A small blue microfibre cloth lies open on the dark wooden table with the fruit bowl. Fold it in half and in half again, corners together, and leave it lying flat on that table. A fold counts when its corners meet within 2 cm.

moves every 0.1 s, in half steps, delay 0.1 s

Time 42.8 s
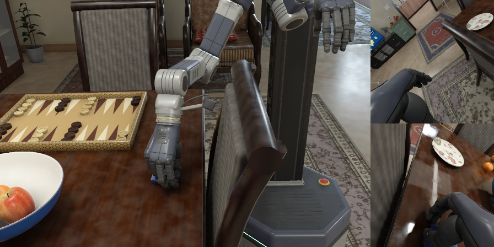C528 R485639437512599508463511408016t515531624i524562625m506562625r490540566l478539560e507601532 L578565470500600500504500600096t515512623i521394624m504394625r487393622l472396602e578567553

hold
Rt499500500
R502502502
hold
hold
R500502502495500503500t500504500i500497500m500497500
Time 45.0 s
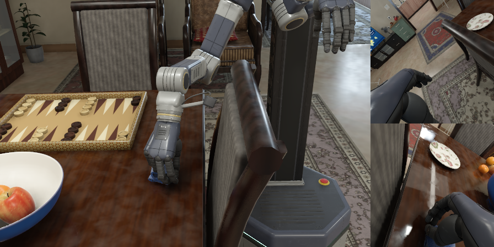C528 R484637437510599504462507408004t515538623i524557625m506558625r490540562l478540555e508602534 L578565470500600500504500600096t515512623i521394624m504394625r487393622l472396602e578567553

R496464521493492507500r500500502
R488468533490484510500r500500502l500500502
R482478540486474509500
R478488543486464509500r500501501
R481494537487466509500r500501501
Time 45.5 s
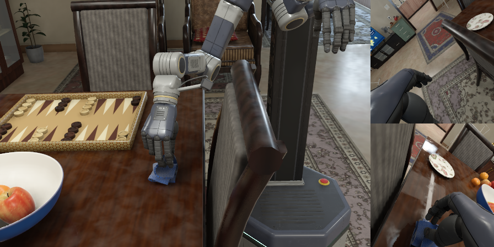C528 R481629444502600495477495403012t515533625i524560625m506560626r490539565l479539559e509605540 L578565470500600500504500600096t515512623i521394624m504394625r487393622l472396602e578567553

R487498527491474506500
R493500516496486503500
hold
hold
R502500502500500500500
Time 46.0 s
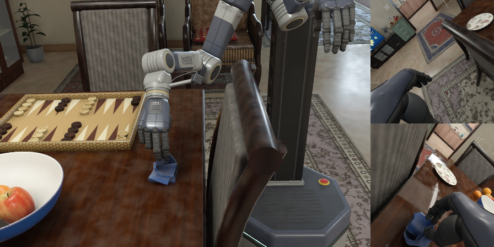C528 R478628449499599490493490401012t515533625i524560625m506560626r490540566l479539559e509606546 L578565470500600500504500600096t515512623i521394624m504394625r487393622l472396602e578567553

hold
R504500499t500498500i500502500m500502500
R509502486502500500500
R515502473506500501500
R517504464508500500500
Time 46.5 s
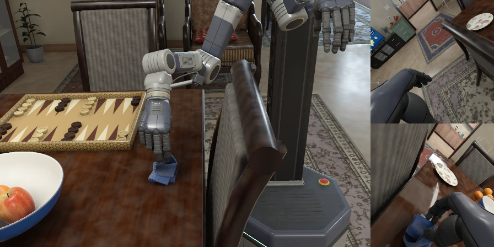C528 R479628447499600491493491401015t515532625i524562625m506562626r490540566l479539559e509606545 L578565470500600500504500600096t515512623i521394624m504394625r487393622l472396602e578567553

R518508460508500500500
R514516460510500500500
R511522463508500500500e481476465
R510526467504500499500
R507526476
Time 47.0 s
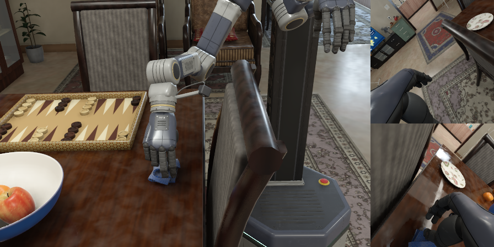C528 R483632436499600500493500400016t515531625i524562625m506562626r490540566l479539559e504600535 L578566470500600500504500600096t515512623i521394624m504394625r487393622l472396602e578567553

R506516489
hold
hold
hold
R495482507500506500500t500497500i500503500m500503500
